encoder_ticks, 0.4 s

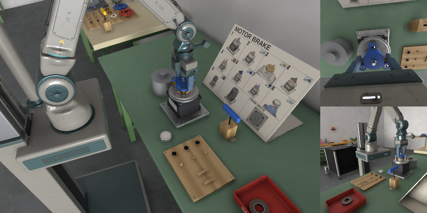R joints -4 24 -4 116 3 40 -11, 503 9 157, 0 0 -100, 16 -99 0, 74. Torso joints 544. Base. Camera 247 -672 737, 15 70 -70, 95 -29 -8
1998,2324,2002,3370,2080,2500,1924,74,544,0,0,2048

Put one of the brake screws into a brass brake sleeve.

1997,2311,2001,3365,2078,2517,1926,73,544,0,0,2048
